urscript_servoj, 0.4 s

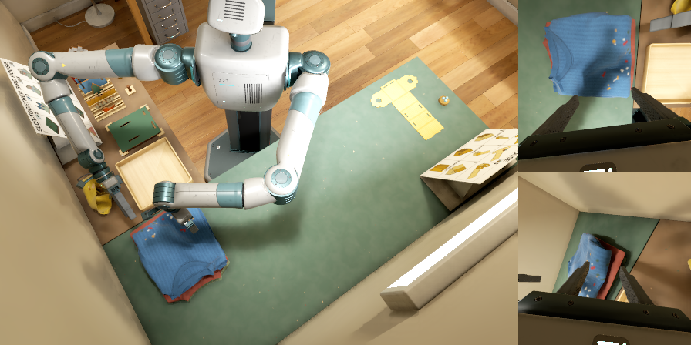R joints 85 91 -119 118 105 -6 38, 526 -424 116, 66 48 -57, -28 -55 -79, 72. L joints 92 -8 -92 79 -87 88 -138, 542 -193 211, 0 0 -100, -71 -70 0, 126. Torso joints 748. Base. Camera 827 88 1452, -35 -1 -94, -5 100 1
servoj([1.4810, 1.5817, -2.0856, 2.0529, 1.8375, -0.1003, 0.6707]) # right
rq_move(112) # right
servoj([1.6123, -0.1460, -1.6015, 1.3775, -1.5265, 1.5410, -2.4155]) # left
rq_move(4) # left
set_torso([0.748])
set_base([0.000, 0.000, 0.0000])

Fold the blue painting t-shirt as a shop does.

servoj([1.3518, 1.5553, -1.9891, 2.0033, 2.6740, -0.0782, -0.0462]) # right
set_base([0.000, 0.000, -0.0003])
